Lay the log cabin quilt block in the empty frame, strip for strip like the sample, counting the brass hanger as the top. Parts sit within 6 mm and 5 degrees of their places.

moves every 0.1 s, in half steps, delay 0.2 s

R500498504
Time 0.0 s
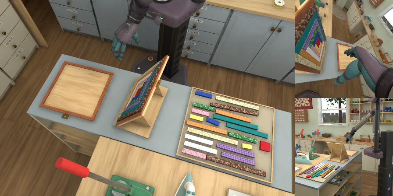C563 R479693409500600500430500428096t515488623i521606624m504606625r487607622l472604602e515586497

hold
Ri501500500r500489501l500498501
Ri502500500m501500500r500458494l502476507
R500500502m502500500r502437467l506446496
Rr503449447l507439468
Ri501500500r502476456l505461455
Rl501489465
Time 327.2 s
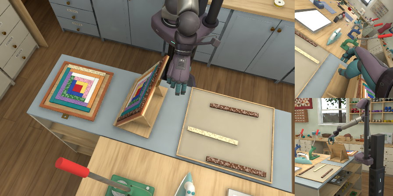C563 R534686355504600494477495403028t515525624i524568625m506568625r490540566l479539559e533601467

R598628446504508504500e577550377
R598628444504506504500e591562383
R598628446504506504500e598572390
R596624446
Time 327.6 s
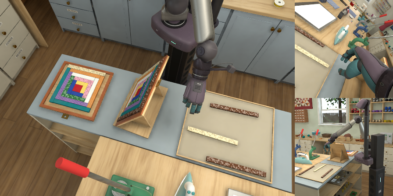C563 R551708345502600497473498404028t515525624i524568625m506568625r490540566l479539559e540606446

R592620449502504502500
R581606454
R569590461
R553568471
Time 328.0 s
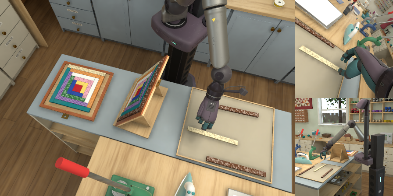C563 R567729335500600500470500405028t515525624i524568625m506568625r490540566l479539559e555619428

R538550480
R523528490
R511512495
hold
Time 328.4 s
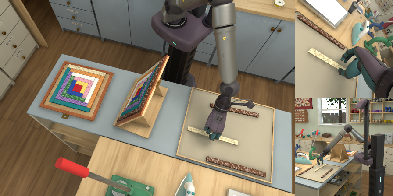C563 R577742330500600500470500405028t515525624i524568625m506568625r490540566l479539559e564630420

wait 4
R500498504
R497498506500502500500
hold
hold
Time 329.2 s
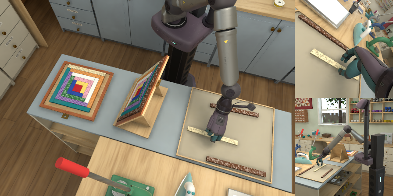C563 R578744329500600500470500405028t515525624i524568625m506568625r490540566l479539559e565631419

R500498502500500500500
hold
hold
R498514502
R498528502
